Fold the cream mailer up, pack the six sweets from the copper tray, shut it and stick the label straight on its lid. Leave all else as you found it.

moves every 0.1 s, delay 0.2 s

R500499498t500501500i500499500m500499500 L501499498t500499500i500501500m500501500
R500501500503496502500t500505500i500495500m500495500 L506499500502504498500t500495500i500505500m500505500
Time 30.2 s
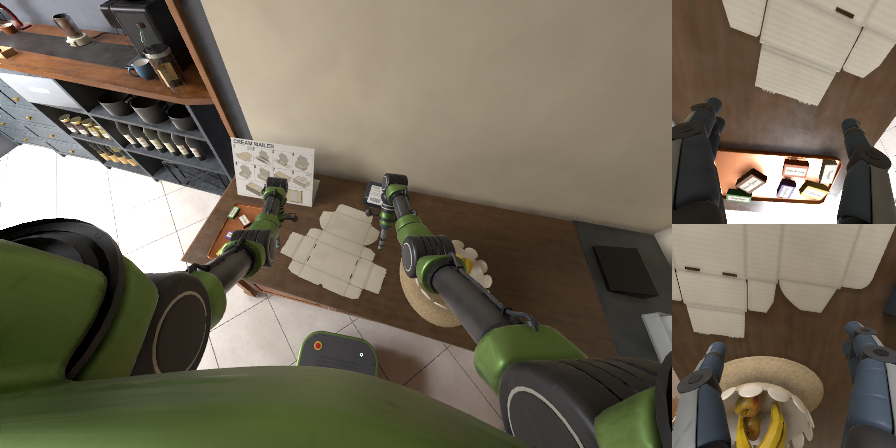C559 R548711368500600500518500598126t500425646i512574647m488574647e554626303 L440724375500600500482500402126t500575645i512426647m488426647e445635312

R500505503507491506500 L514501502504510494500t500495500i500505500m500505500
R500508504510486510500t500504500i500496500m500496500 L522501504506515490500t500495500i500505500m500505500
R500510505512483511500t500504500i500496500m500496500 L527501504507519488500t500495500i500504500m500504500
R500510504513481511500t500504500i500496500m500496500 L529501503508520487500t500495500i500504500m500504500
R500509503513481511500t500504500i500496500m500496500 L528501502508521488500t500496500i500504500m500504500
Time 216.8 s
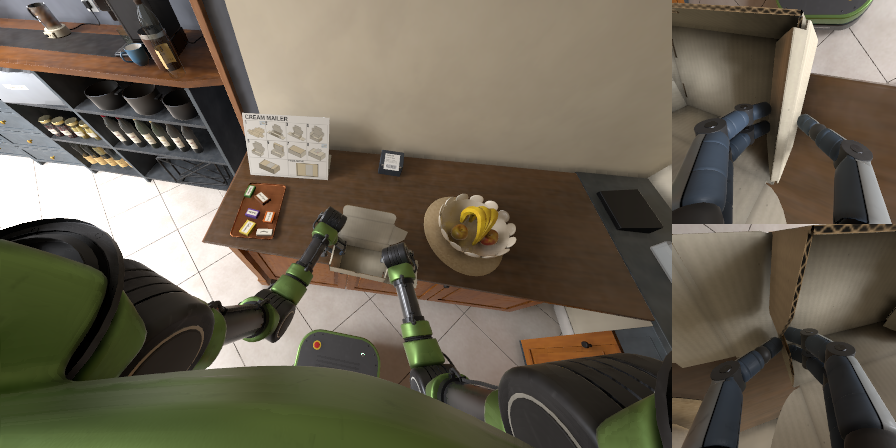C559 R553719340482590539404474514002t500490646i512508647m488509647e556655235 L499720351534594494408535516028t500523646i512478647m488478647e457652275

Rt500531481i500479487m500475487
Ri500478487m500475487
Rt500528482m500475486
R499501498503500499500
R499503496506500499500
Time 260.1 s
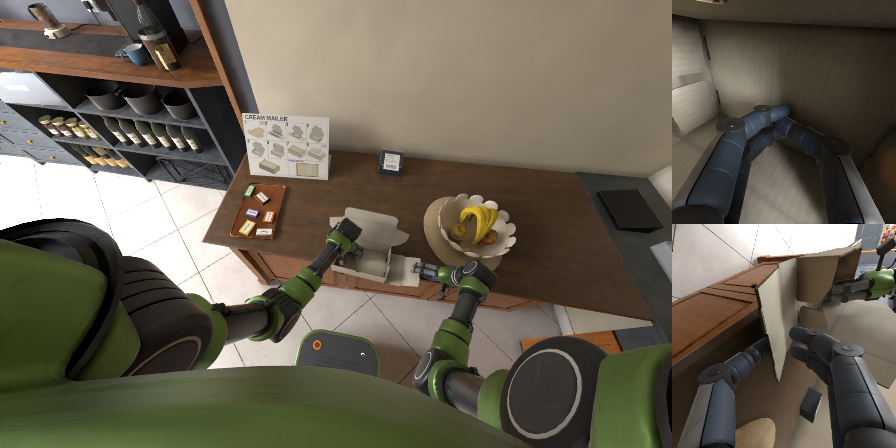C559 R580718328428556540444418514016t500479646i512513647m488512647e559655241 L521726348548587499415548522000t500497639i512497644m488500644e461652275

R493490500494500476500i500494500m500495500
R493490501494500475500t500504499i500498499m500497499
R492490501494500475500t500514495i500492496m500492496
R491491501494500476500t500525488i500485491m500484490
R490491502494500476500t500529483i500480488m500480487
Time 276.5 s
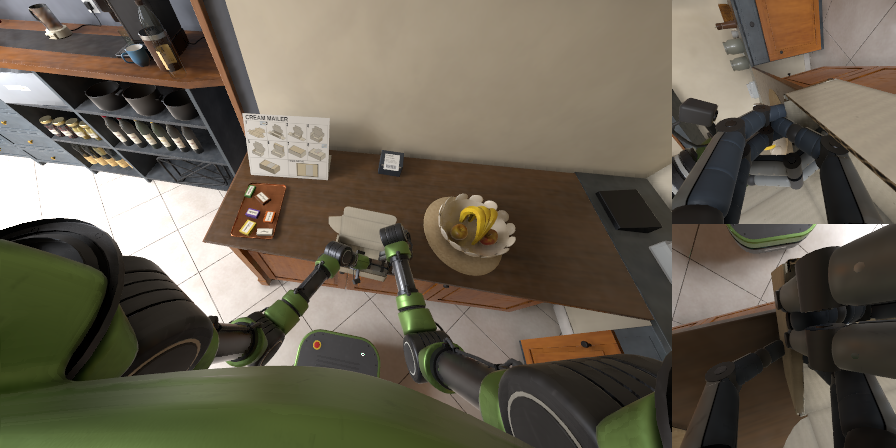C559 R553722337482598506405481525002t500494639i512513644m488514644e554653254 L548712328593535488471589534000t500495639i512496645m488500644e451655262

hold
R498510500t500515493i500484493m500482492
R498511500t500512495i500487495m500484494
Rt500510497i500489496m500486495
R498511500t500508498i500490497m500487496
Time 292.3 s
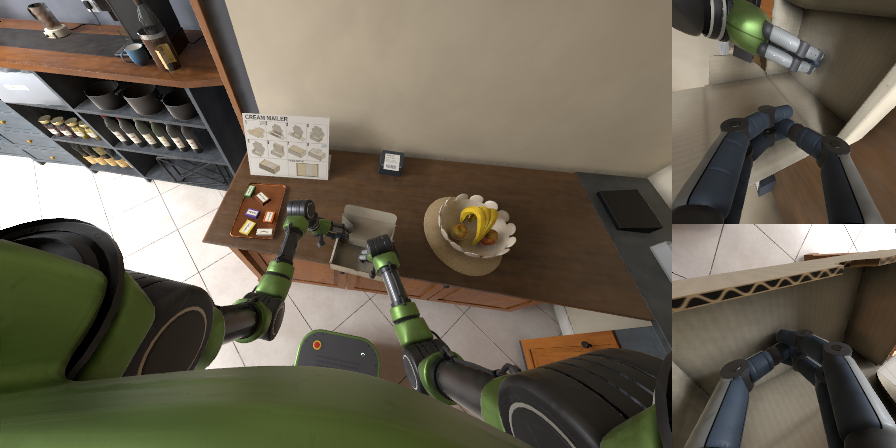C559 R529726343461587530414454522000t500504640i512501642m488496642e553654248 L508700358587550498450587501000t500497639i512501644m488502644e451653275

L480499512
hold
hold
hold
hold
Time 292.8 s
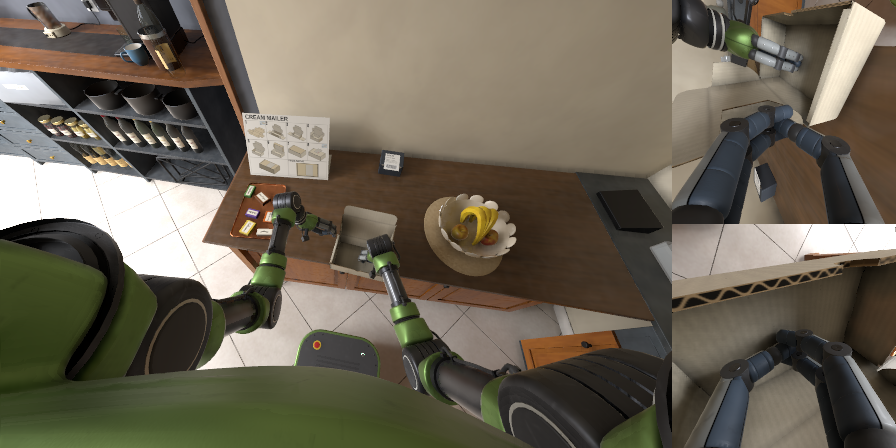C559 R529726343461587530414454522000t500504640i512501642m488496642e554654247 L497700361586550489450587506000t500497639i512501644m488502644e450652280

hold
R500502498 L499500497
R501484496t500513490i500488495m500490494 L494500480501500502500t500488492i500512493m500512492
R502462494t500495500i500504501m500507501 L489500463501501505500t500505501i500496499m500495499
R506445491498499499500t500477505i500520504m500523504 L489500459502502511500t500524505i500481502m500482502
R512440485495498498500t500472505i500521503m500529504 L493500466504503517500t500529506i500475503m500478503
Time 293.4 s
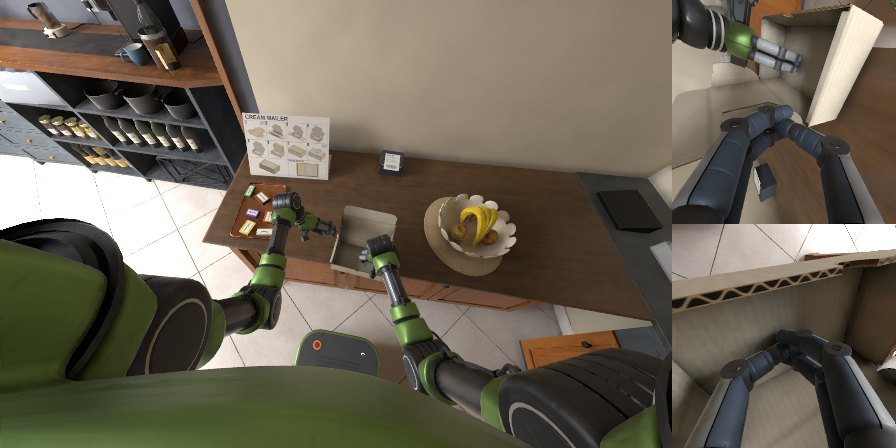C559 R529724342462588529414455522000t500504640i512501643m488496642e554654245 L496700358585551489449586506000t500497639i512500644m488502644e449653275

R525453477489496496500i500522504m500526505 L499501478505503522500m500479503
R538467473484494493500t500484502m500516502 L503503487505504524500m500485501
R547484474483495489500 L505503492505504525500
R548496478485496486500 L506503493504504525500
R537511484489498487500 L506504493505504525500
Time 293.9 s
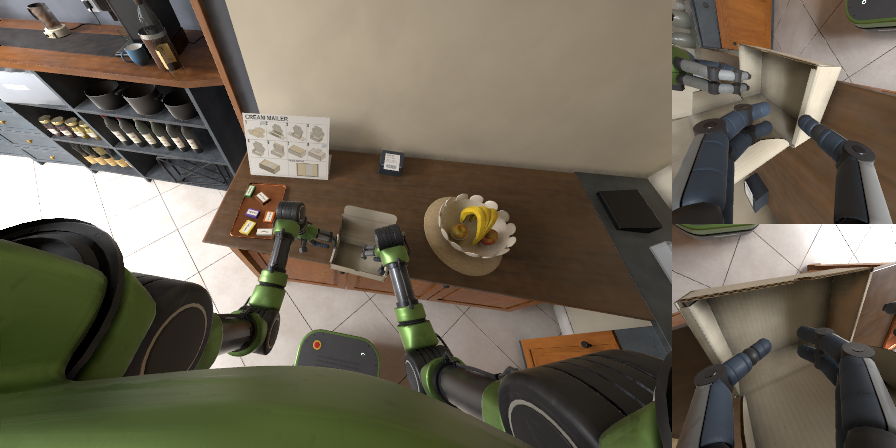C559 R538705336465592518410462523033t500475645i512525647m488524646e555654245 L494701348569571490430570513032t500526645i512475647m488477646e450654267

R524524490494499490500 L506505492505504525500t500501500
R512532494 L506507492505504525500
R505533497 L506510493505504524500
R502524498 L506517493504503521500
R501514499500500500500 L505524495504503517500
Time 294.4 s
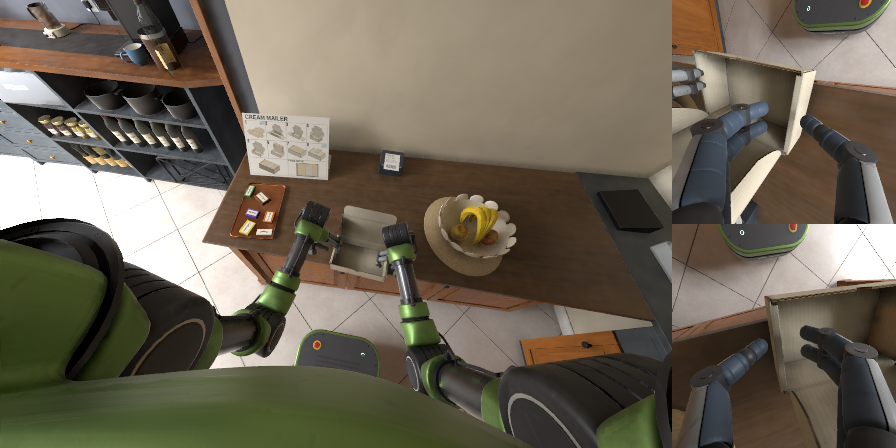C559 R550712330478597506406477524035t500473645i512526647m488526646e555654245 L495704345540591492411541521036t500527645i512475647m488474646e453654268

L503531496502502511500
R500501499 L502533498501501506500
L500525498
L500514499
hold
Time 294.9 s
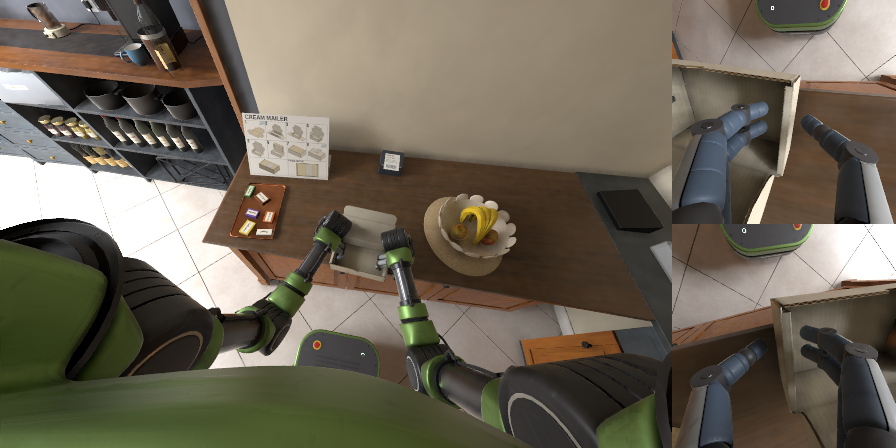C559 R550717330478597506406477524035t500473645i512526647m488526646e555654245 L496714343522597494406523525036t500527645i512475647m488474646e455653269

hold
hold
Rt500503500i500495500m500496500 Lt500496500i500505500m500503500
Rt500504500 Lm500504500
Rt500504500i500495500m500496500 Lt500496500i500505500m500504500
Rt500504500i500494500m500496500 Lt500496500i500505500m500504500
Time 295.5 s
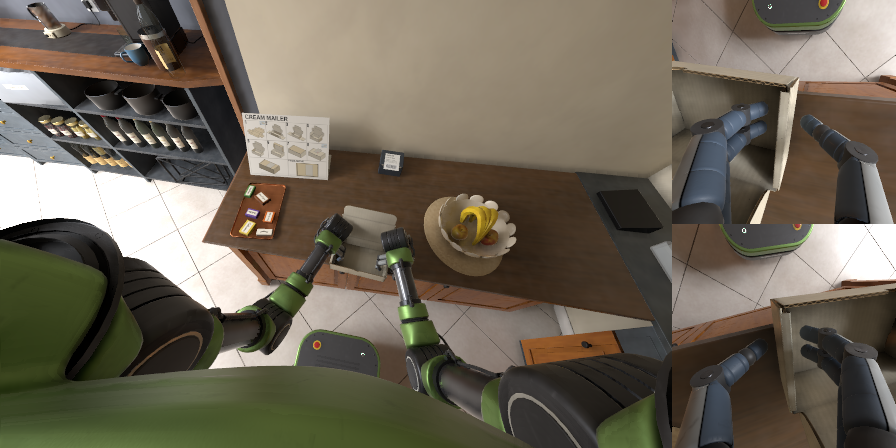C559 R550717330478597506406478524032t500475645i512524647m488524646e555654245 L496717343522597494406523525032t500525645i512477647m488475646e455653269

Rt500504500i500495500m500496500 Lt500496500i500505500m500504500
Rt500504500i500494499m500496500 Lt500496500i500505500m500504500
Rt500504500i500494499m500496500 Lt500496500i500505499m500504500
Rt500504500i500495500m500496500 Lt500496501i500505500m500504501
Rt500504500i500496500m500496500 Lt500496500i500505500m500504500
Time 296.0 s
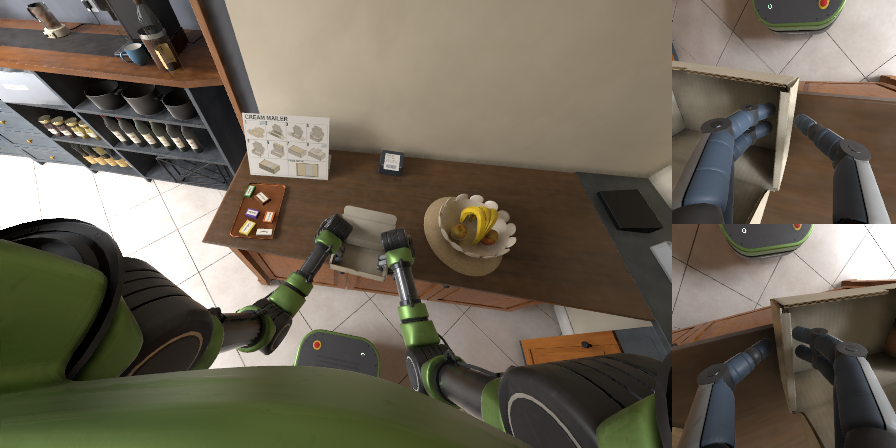C559 R550717330478597506406478524019t500481645i512516646m488518646e555654245 L496717343522597494406523525019t500519645i512484647m488481646e455653269

Rt500504500i500496500m500496500 Lt500495500i500505500m500505500
Rt500504500i500495500m500496500 Lt500494500i500505500m500505500
Rt500504500i500500501m500495500 Lt500497500i500502500m500505500
Rt500499500i500501500m500495500 Lt500501500i500500499m500505500
Rm500495500 Lt500501499i500500499m500505500
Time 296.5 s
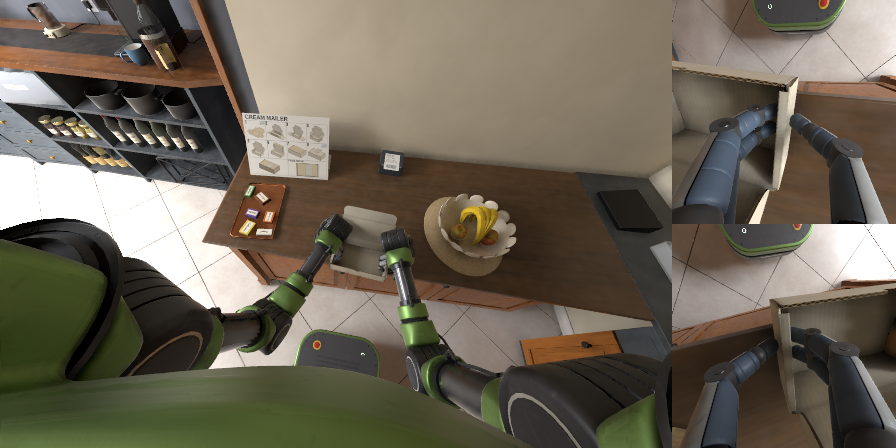C559 R550717330478597506406478524009t500486645i512511647m488513646e555654245 L496717343522597494406523525008t500514646i512489647m488488647e456653269

R499499499t500504499i500495498m500498499 L500499499t500494498i500504499m500502499
R498493500500499500500t500510497i500491497m500494497 L498493498500499500500t500488495i500509497m500505497
R496486500500498500500t500515494i500487495m500490495 L496486497500498500500t500483493i500512495m500509495
R494481501500497500500t500515493m500489495 L493480495501497500500t500484493i500513495m500511495
R492479501500496500500 L491478494501496500500
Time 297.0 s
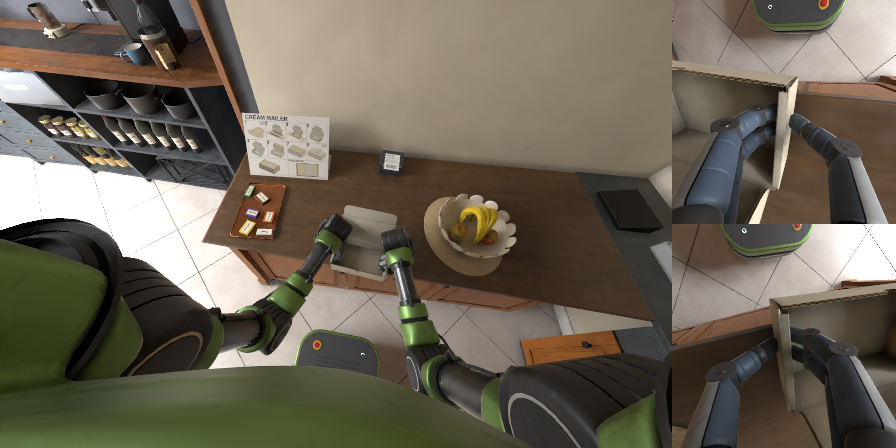C559 R550715330478597506405478523005t500487645i512509646m488510646e555654245 L496715343522597494405522524005t500512645i512490646m488490646e455654268

R490482502500495500500 L489481493500495500500
R489485502500495500500i500488495 L488485493500495500500
R491491501500496500500 L490491494
L494496496500498500500
L498498498
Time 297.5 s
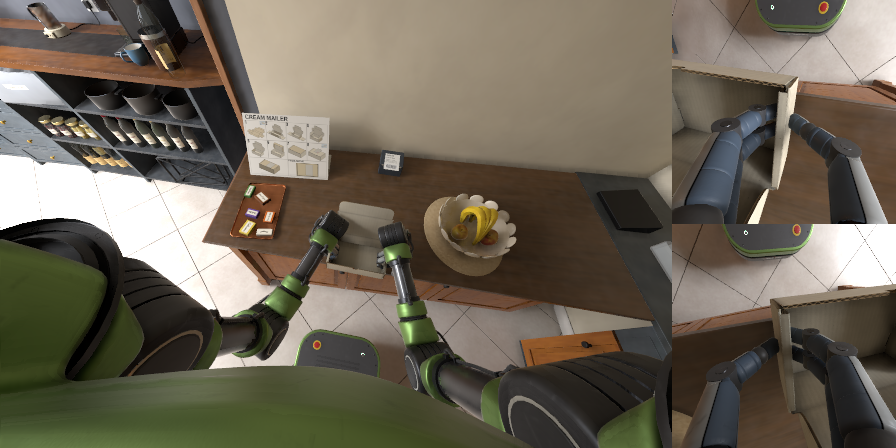C559 R546709331478598504404478518004t500488645i512509646m488509646e554654246 L492708341522598496404522518004t500512645i512491647m488490646e453654265

hold
hold
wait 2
R499499499 B503505499
B507514498
B513525496
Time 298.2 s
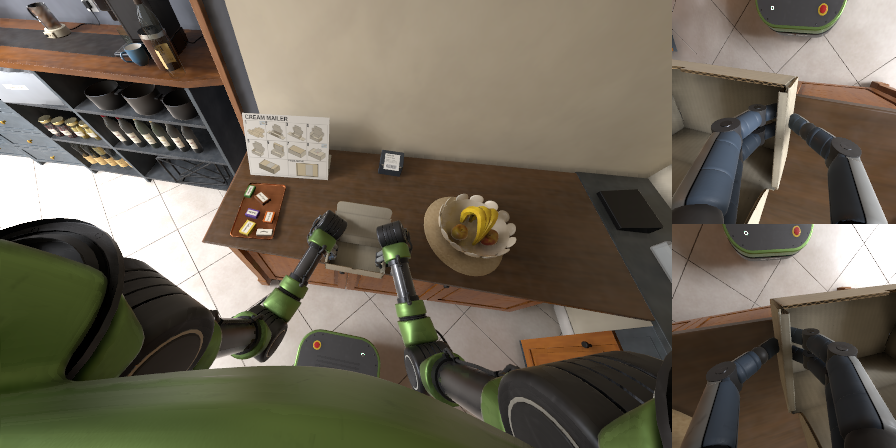C559 R546708331478598504404478517004t500488645i512509646m488509646e554654246 L491708341522598496404522517004t500512645i512491647m488490646e453654265

B519535494
B525544492
B528551491
B531556490
B533560490
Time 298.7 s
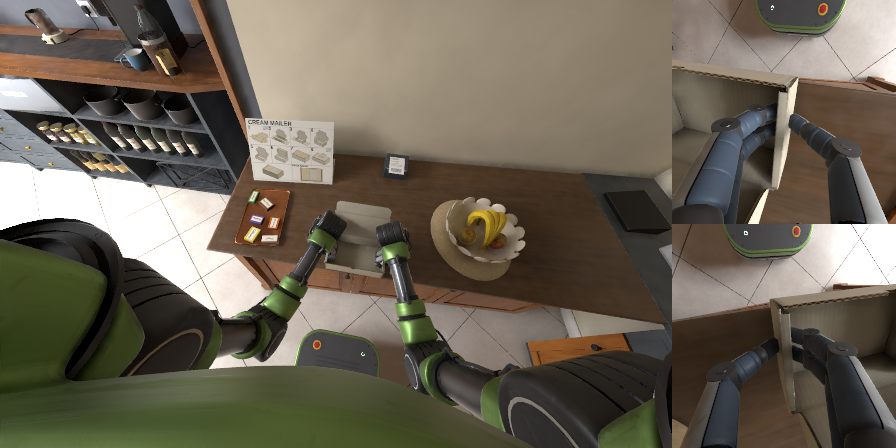C559 R545708332478597504404478517004t500488645i512509646m488509646e551654249 L491708341522598496404522517004t500512645i512491647m488490646e450654268

Lt500486494i500513494 B534561489
B533561489
B532559490
R500499499 B531556491
Rm500491496 B528550491
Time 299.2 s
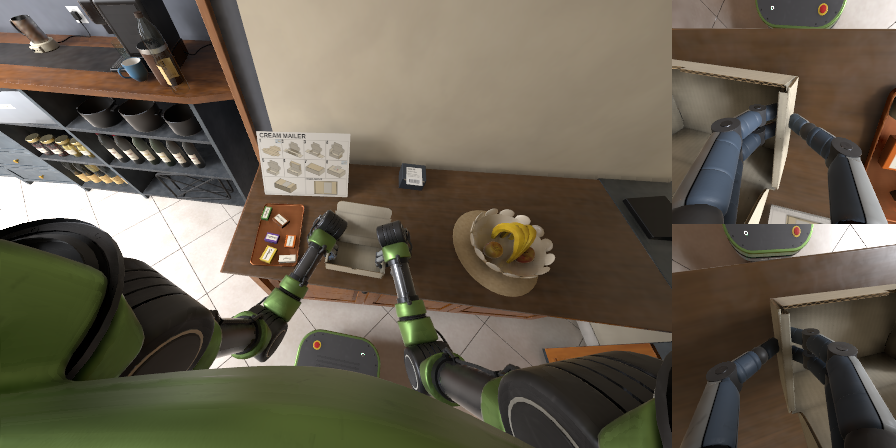C559 R546708331478598504404478517004t500488645i512509646m488509646e554654246 L491708341522598496404522517004t500512645i512491646m488490646e453654265

B523542492
B518533494
B513523496
B507513498
hold
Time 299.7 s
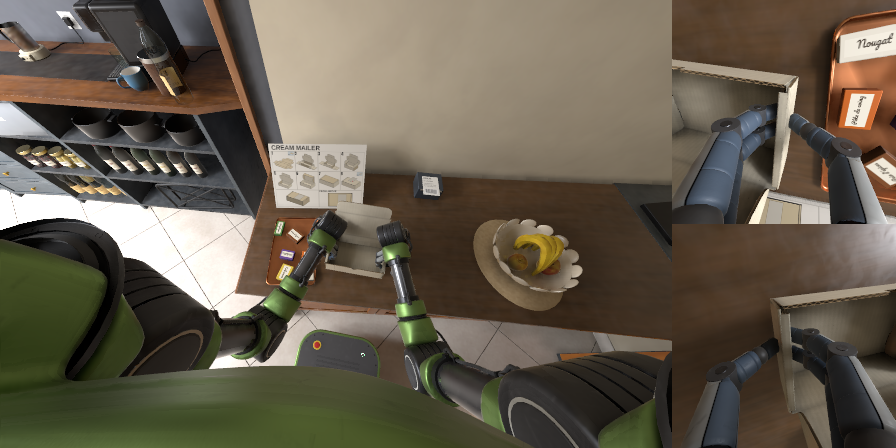C559 R547708330479598504404478517004t500488645i512509646m488509646e556654245 L492708340522597496404523517004t500512645i512491646m488490646e454654263

hold
hold
hold
hold
hold
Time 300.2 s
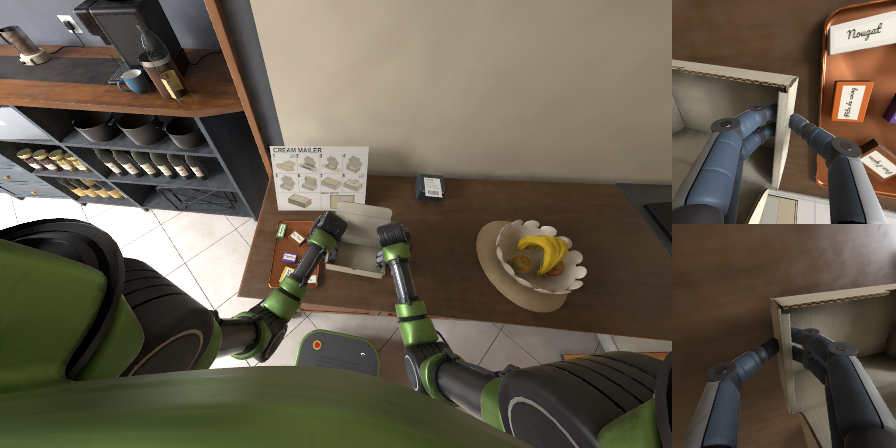C559 R545708331478597504404478517004t500488645i512509646m488509646e554654247 L491708341522598496404522517004t500512645i512491646m488490646e452654266

hold
hold
hold
R503506503 L503506503
R506514508 L505513508
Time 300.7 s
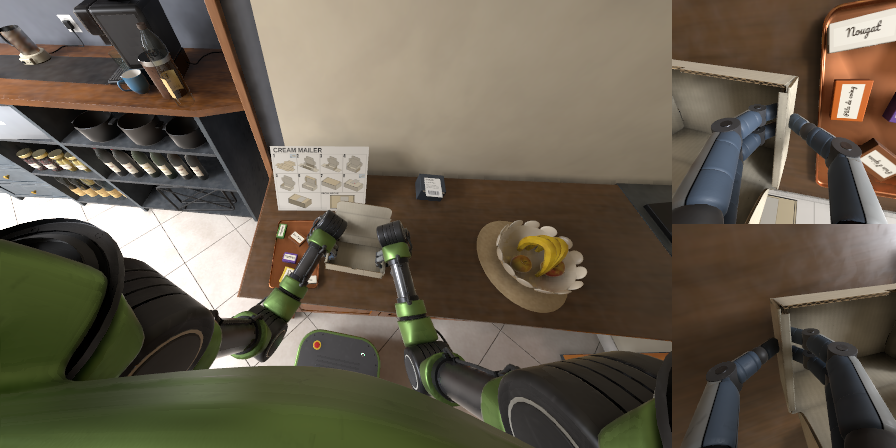C559 R546708331478598504404478517004t500488645i512509646m488509646e554654246 L491708341522598496404522517004t500512645i512491646m488490646e453654265

R507519510 L506518510
R506519508 L506519509
R504517504 L504517504
R502514501 L502514501t500487495i500514493
R500510500 L500509499
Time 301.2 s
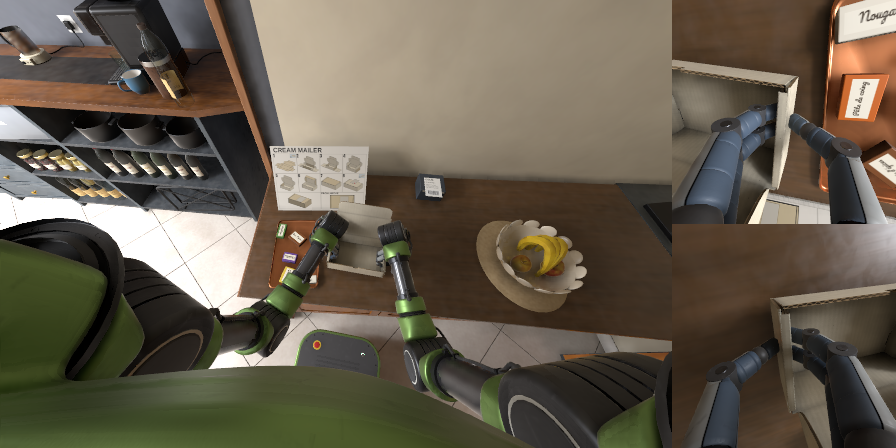C559 R548713334478597504404478517004t500488645i512509646m488510646e554654249 L493713343522598496404522517004t500512645i512491647m488490646e454654268

hold
hold
hold
Ri500487494m500491497
hold
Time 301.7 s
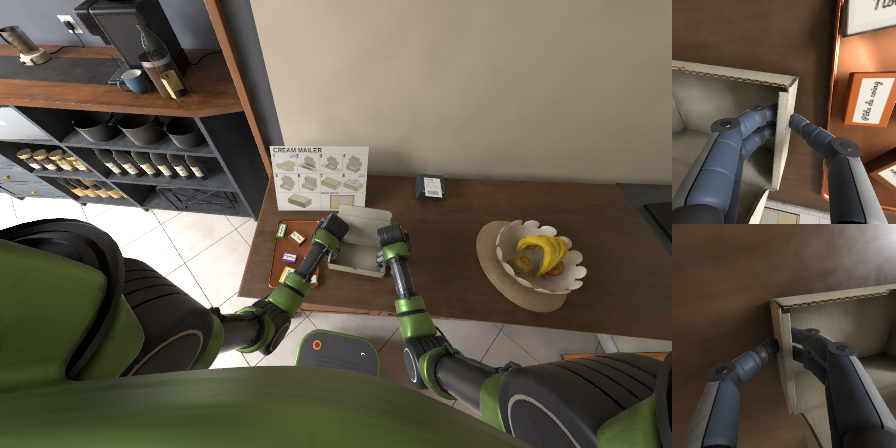C559 R548717335478597504404478517004t500488644i512509646m488510646e554654250 L493717344522598496404522517004t500512645i512491646m488490646e455654269

R500500499
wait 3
Rt500507497i500493497m500495498 Lt500493498i500507497m500505498
Rt500499500i500499500m500499500 Lt500501500i500501500m500501500
Rt500499500i500501500m500501500 Lt500501500i500499500m500499500
Rt500498500i500503500m500503500 Lt500503500i500498500m500497500
Rt500497500i500504500m500504500 Lt500503500i500496500m500496500
Rt500491500i500510500m500510500 Lt500508500i500491500m500492500
Rt500487501i500513500m500513500 Lt500512500i500486500m500487500
Rt500491501
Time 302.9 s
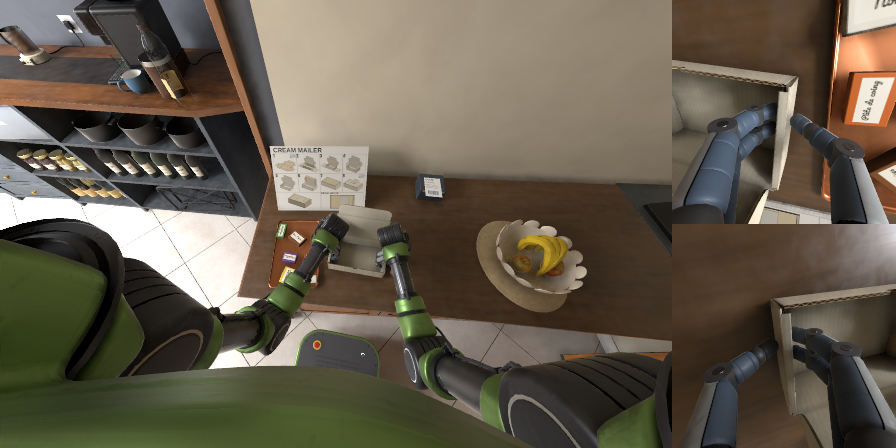C559 R548717334478597504404478517015t500483645i512515647m488515647e554654249 L493717344522598496404522517015t500518646i512485647m488485647e455654268

Rt500495500
Rt500498500
hold
hold
R500489499 L500489500
R500470499 L500470501
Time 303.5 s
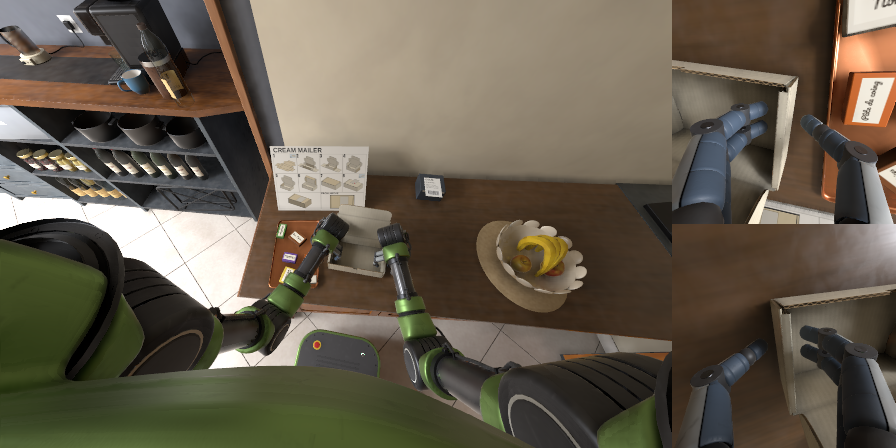C559 R548717334478597504404478517035t500473645i512526647m488526647e554654249 L493717344522597496404522517036t500527646i512474647m488474647e455654268

R508456497501500503500 L493455500500500499500
R522453493502500508500 L481451498499500496500
R537459488502500514500 L466458496498500493500
R547468484503500519500 L454467495498500490500
R544478488505503520500 L460477500501493487500
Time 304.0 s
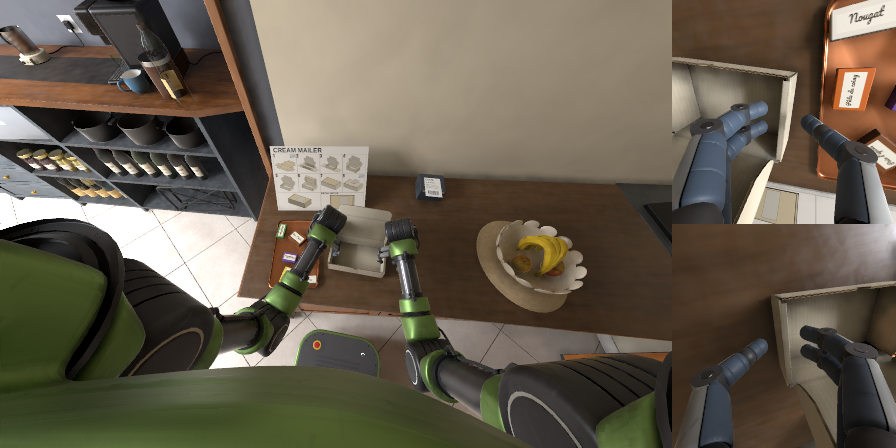C559 R552705333474596505405473517035t500473645i512526647m488526647e555654248 L490704344524597496405524517036t500527646i512474647m488474647e454654268

R531490496509507518500 L480486508507480484500
R518499505511511516500 L499491516511468482500
R509504510513513514500 L510492520512459481500
R506504511513514514500 L510491521511456481500
R506503511513515513500 L507488520510455480500
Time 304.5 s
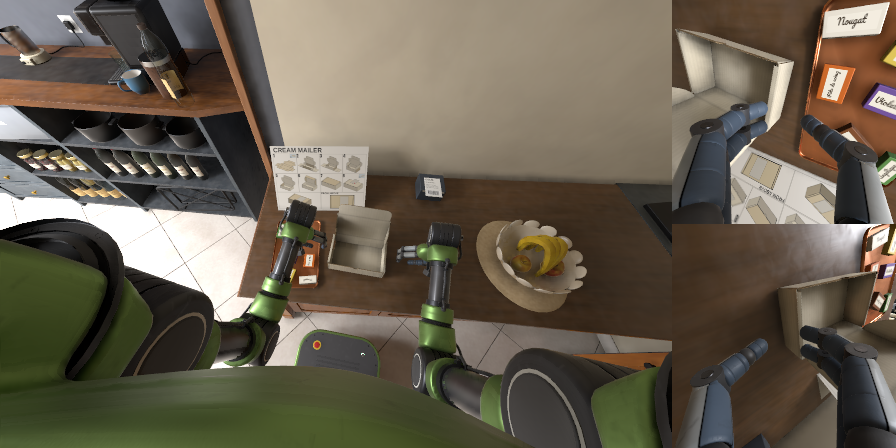C559 R565698333450584520418446520035t500473645i512526647m488526647e557655242 L482696348544589514411545495036t500527646i512474647m488474647e449655260

R507500511513516513500 L502487519508454480500
R508499511512517513500 L497486517506454479500
R509497510512517513500 L493486515504454479500
R510496510512517513500 L489487512502454479500
R511494509512517513500 L486488509500454479500
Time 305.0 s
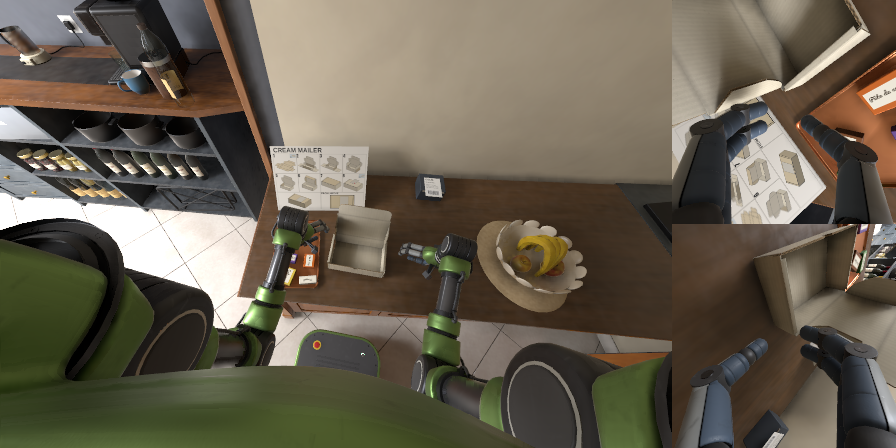C559 R567699338443569545434429525035t500473645i512526647m488526647e556655237 L483691357545572552444569453036t500527646i512474647m488474647e447655254

R513493508511517513500 L485490505497454478500
R514492507511517513500 L484492501496454478500
R515491506511517513500 L483494496494454478500
R516491505511518513500 L483495492492455478500
R517490504511518513500 L483497488490456477500
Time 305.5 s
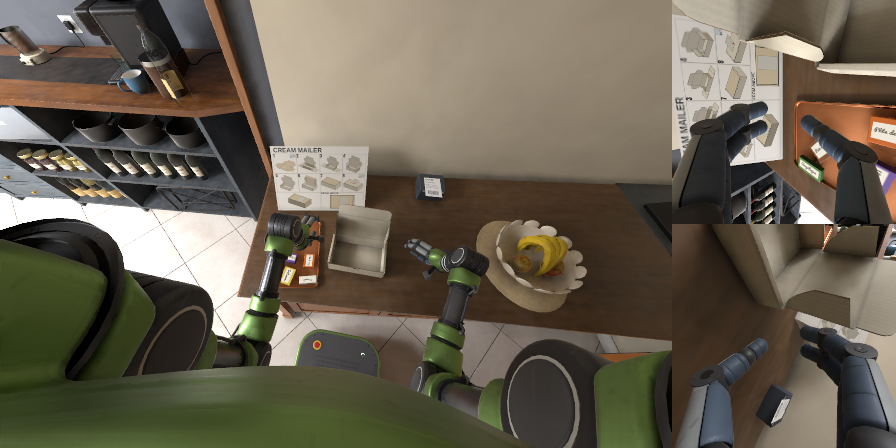C559 R572696342444552565453416526035t500473645i512526647m488526647e555655234 L477687360527564572497575434036t500527646i512474647m488474647e446655249

R519488504511518512500 L484499484488457477500
R521488503511518512500 L485500481486457476500
R522487502510518512500 L488502477484458476500
R524487501510518513500 L491502474483459476500
R525487500510518513500 L495503471481460476500
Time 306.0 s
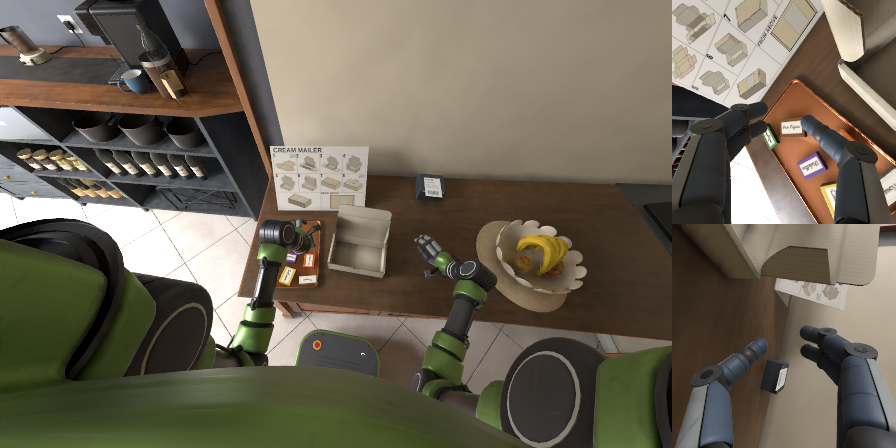C559 R581691345457530585477405521035t500473645i512526647m488526647e552655230 L470686354501572569564553444036t500527646i512474647m488474647e445654242

R526487499510518513500 L499502469480461476500
R522489498509515510500 L503502467478462475500
R514493498506510506500 L507501464477463475500
L508500469480469479500
R502498499501502501500 L506499478486480486500
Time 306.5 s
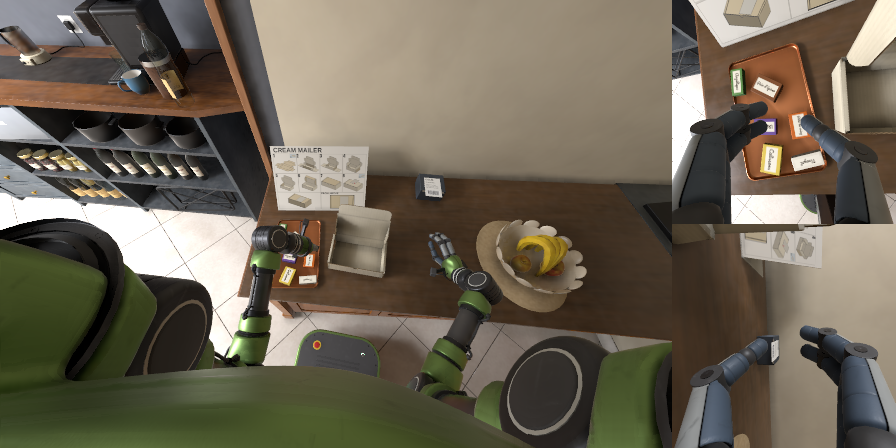C559 R590686345474513596496401512035t500473645i512526647m488526647e549654228 L469688342497589545597514480036t500527646i512474647m488474647e445653236

L503499489
hold
hold
hold
R500500499
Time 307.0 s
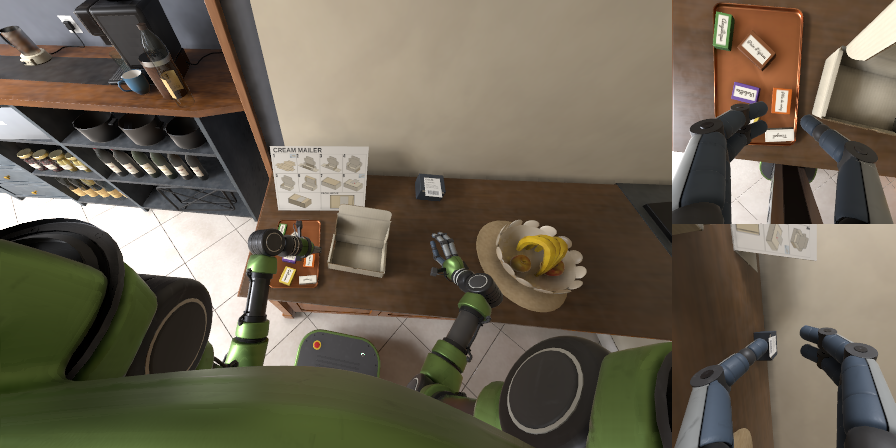C559 R591686345475512596497401512035t500473645i512526647m488526647e549654228 L471688336501594533600500496036t500527646i512474647m488474647e445652234

R500504499e500505500 L500504499e500504500
R500512499e500512500 L500512499e500512500
R499521499e500520500 L500522499e500520499
R499530499e500525500 L499530499e500525499
R499532499e500527500 L499532500e500527499
R500530499e500528500 L499530500e500527499
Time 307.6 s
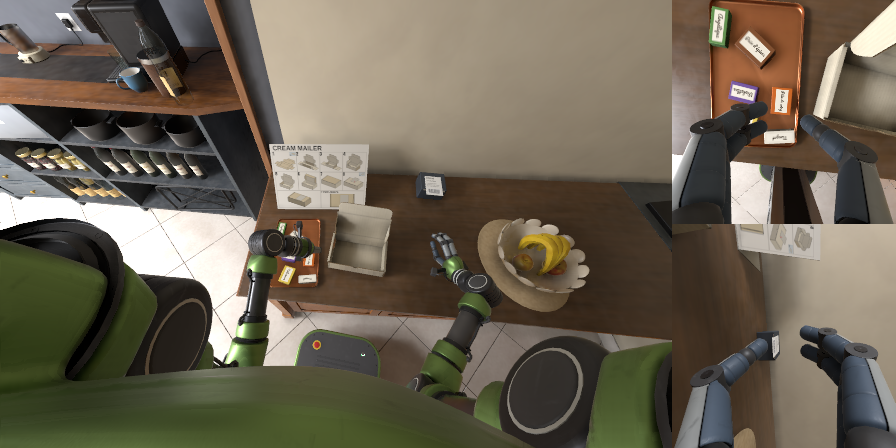C559 R591687345475512596497401512035t500473645i512526647m488526647e549654228 L471689336501594533600500496036t500527646i512474647m488474647e445652234

R500527499e500528500 L500527499e500528500
R500527499e500528500 L500527499e500528499
R500527499e500528500 L500527499e500528500
R500523499e500528500 L500523499e500528500
Re500522500 L500515499e500522501
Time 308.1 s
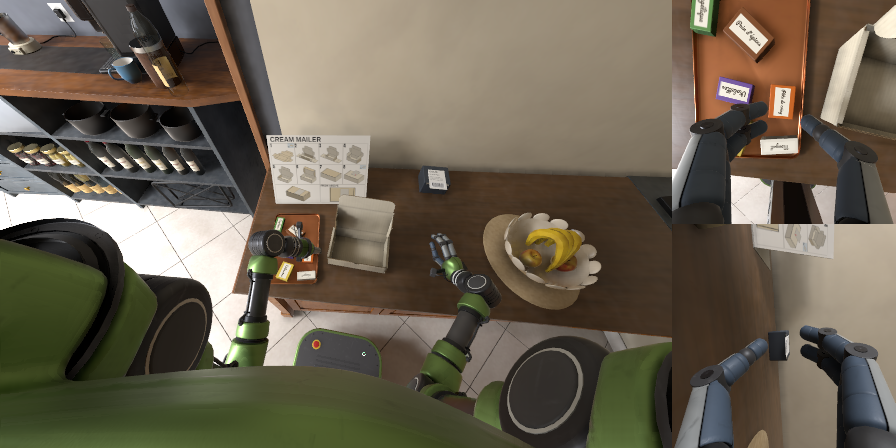C559 R591688345475512596497401512035t500473645i512526647m488526647e549653228 L471690336501594534600500496036t500527646i512474647m488474647e445651233

hold
R499501499
hold
L499500499
hold
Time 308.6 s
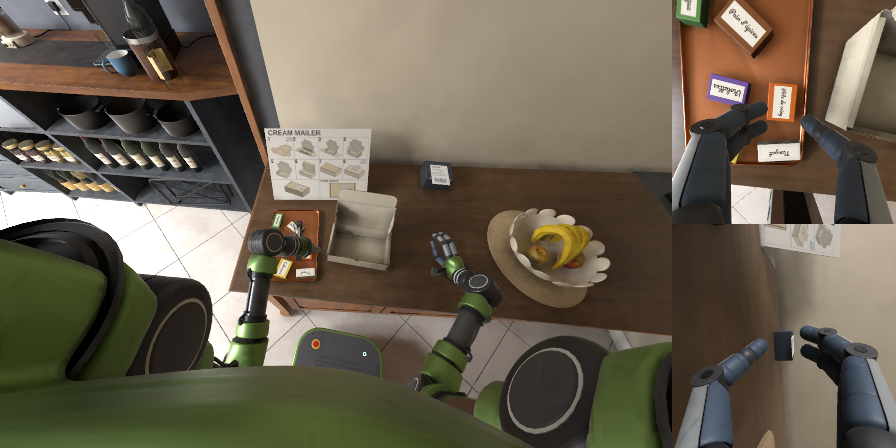C559 R591686345475512596497401512035t500473645i512526647m488526647e549654228 L471688336501594533600500496036t500527646i512474647m488474647e445652234

hold
L500512501501500500500t500506500i500494500m500493500
L500524503t500513500i500487500m500486500
L500532504
L499532504500499500500
L499528503
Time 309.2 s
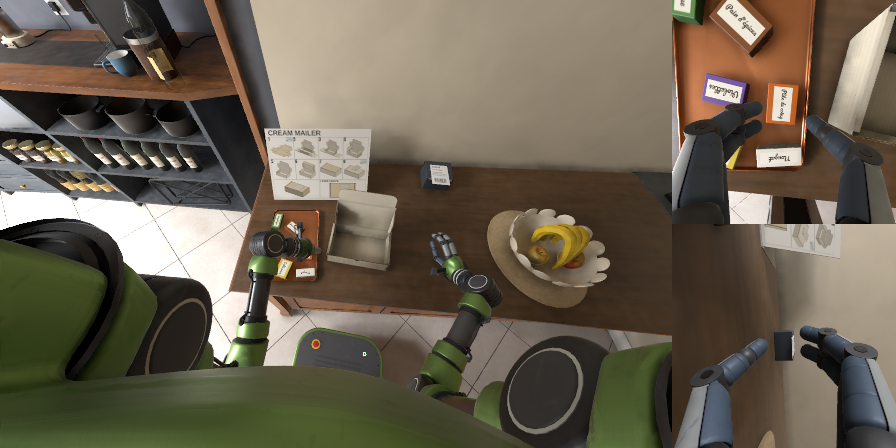C559 R591686345475512596497401512035t500473645i512526647m488526647e549654228 L471694337501594534600500496057t500538646i512464647m488464647e445652234

L499523503
L500515502
hold
hold
hold
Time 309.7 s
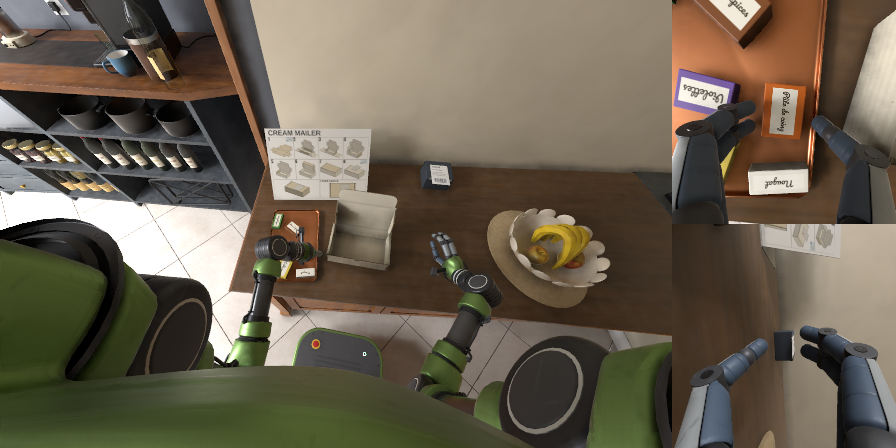C559 R591686345475512596497401512035t500473645i512526647m488526647e549654228 L471702338501594534600500497062t500540646i512461647m488461647e445652234

Lt500496500i500504500m500504500
Lt500495500i500505500m500505500
L499500499t500495500i500505500
L499495499t500495500i500505500m500505500
L499489499t500495500i500505500m500505500
L499479497t500499500i500505500m500505500
